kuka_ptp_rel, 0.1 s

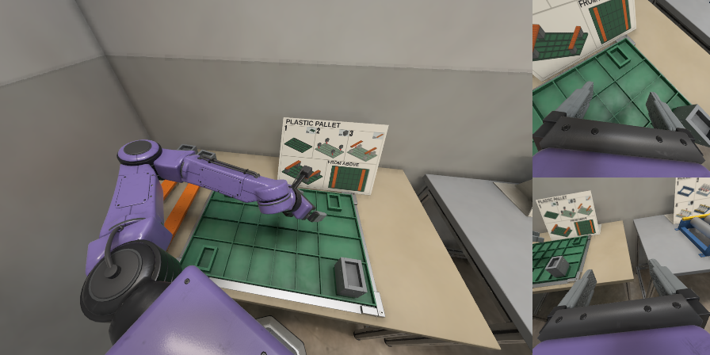R joints 169 11 -80 132 103 -103 61, 300 -474 257, 84 38 -39, 43 -90 5, 94. L joints 94 63 81 139 27 71 46, 473 119 150, 65 -28 -71, -39 -92 1, 94. Torso joints 759. Base. Head 34 46. Camera 117 46 623, 58 39 -72, 56 -83 0

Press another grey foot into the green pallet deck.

R: PTP_REL {A1 -0.05, A2 0.06, A3 0.03, A4 0.02, A5 0.03, A6 0.04, A7 -0.11}
L: PTP_REL {A1 -0.70, A2 1.32, A3 0.57, A4 -0.65, A5 -1.63, A6 2.03, A7 1.20}
